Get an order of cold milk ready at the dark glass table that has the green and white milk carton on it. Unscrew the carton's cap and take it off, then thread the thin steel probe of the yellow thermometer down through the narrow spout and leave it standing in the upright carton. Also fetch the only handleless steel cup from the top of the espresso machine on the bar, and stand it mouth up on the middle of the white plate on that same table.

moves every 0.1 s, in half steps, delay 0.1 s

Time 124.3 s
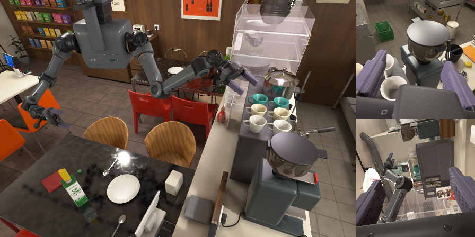C539 R331681474594500465500600500093e261667574 L574614437561532428422513439082e470648497

L499558504511490502500e459482474
L498560509512490506500e468476475
L499560515512488509500e474472477
L501554522515488513500e485466479
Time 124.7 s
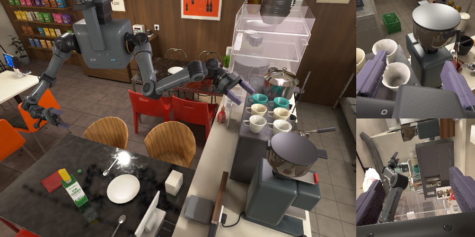C539 R331681474594500465500600500093e261667574 L574627438565539435426516435082e460644490

L500546527514488515500e493458479
L501538531512488518500e500460482
L499534531510488518500e509462488
L499528533507488521500e511460487
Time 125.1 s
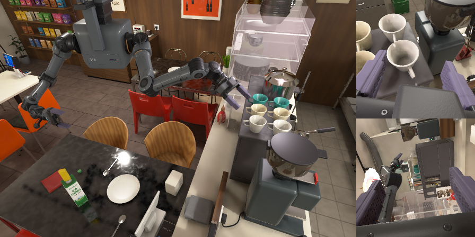C539 R331681474594500465500600500093e261667574 L573637445565553446431513429082e458633485

L499522531507490521500e518458490
L498516529506492519500e519462492
L496514528504492518500e515468494
L495512522502494516500e516470496
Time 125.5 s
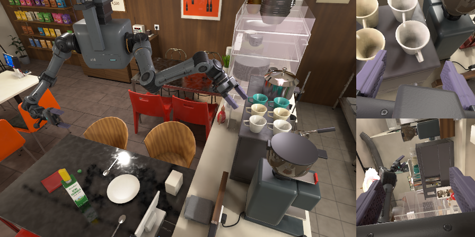C539 R331681474594500465500600500093e261667574 L573641451561563452434507425082e461627484

L496508517501496514500e514472497
L495506513501496512500e512476497
L494504512502498508500
L495504507501500506500
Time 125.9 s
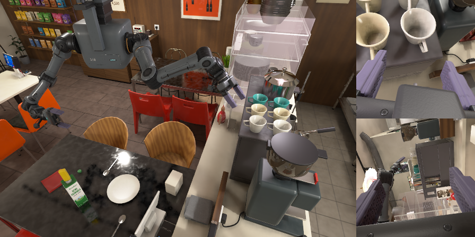C539 R331681474594500465500600500093e261667574 L572643455556569454436501423082e463621483

hold
hold
L500502500
hold
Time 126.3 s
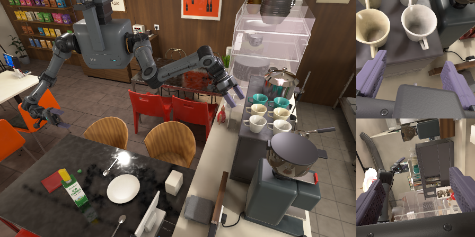C539 R331681474594500465500600500093e261667574 L571644455554571455436500423082e464620483

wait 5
B500500502
B501502510
B503506523
B504510537
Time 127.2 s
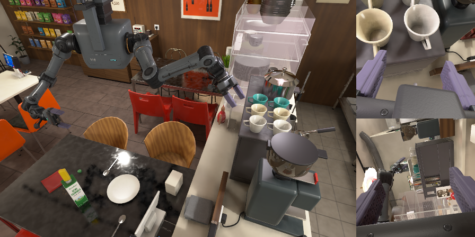C539 R333681473594500467500600500093e262667569 L574644459555571456438500422082e469620485

L504496499 B504513549
B505515558
B506517565
B508518570
